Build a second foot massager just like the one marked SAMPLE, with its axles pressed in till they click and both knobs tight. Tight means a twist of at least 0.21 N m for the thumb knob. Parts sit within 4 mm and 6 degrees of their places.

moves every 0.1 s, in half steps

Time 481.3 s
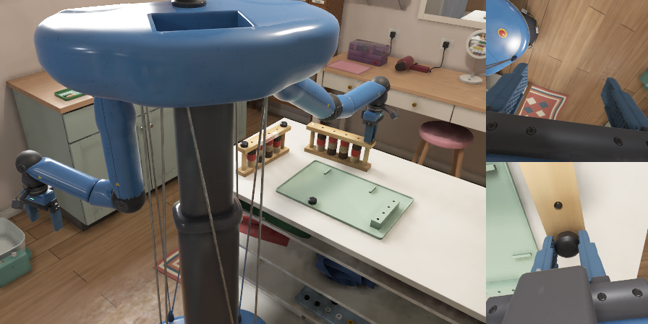C532 R631711638501600499567500574030e572651584 L342730523499600500409499542094e418689505

R498510502500578500500
R500510502500580502500
R500510500500580500500
R500510500500578500500
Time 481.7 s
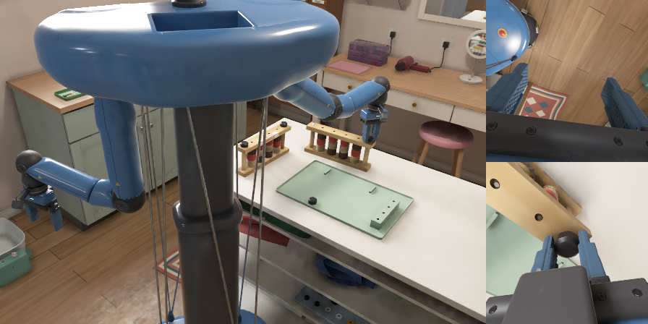C532 R631711638501600499597500524030e572651584 L342730523499600500409499542094e418689505

R498508500500580502500
R498508500500580500500
R498508502500578500500
R498508502500578500500
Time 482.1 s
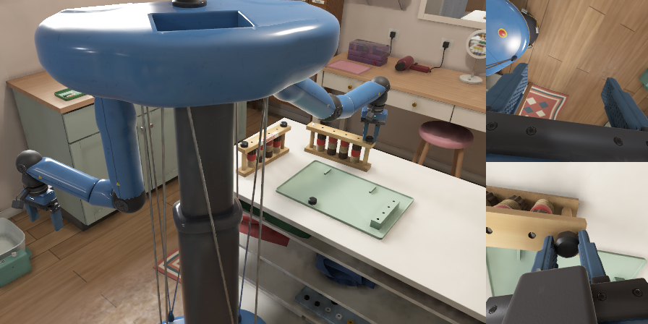C532 R630711638500600499594500465030e572651584 L343730523499600500409499542094e418689505

R498508502500580500500
R500508500500578500500
R500508500500562500500
R498508500500546500500
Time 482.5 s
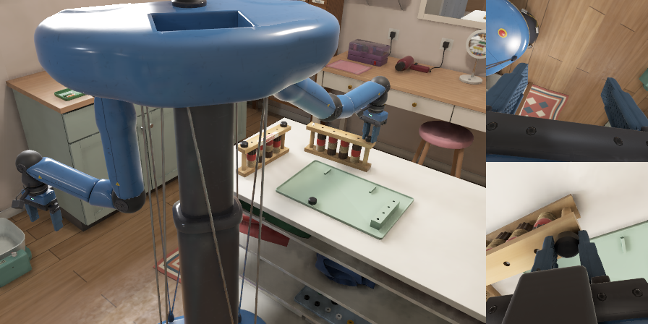C532 R630711638499600499562500421030e572651584 L342730523499600500409499542094e418689505

R498508500500526500500
hold
hold
R498508500500516500500
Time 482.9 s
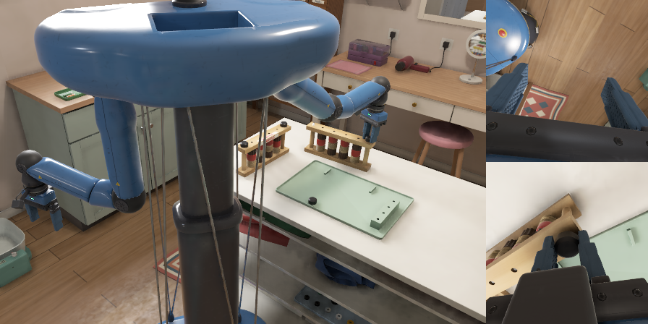C532 R630711638499600500553500415030e572651584 L343730523499600500409499542094e418689505

R498508500500536500500
R498506500500554500500
R498506502500570500500
R500506502500576500500
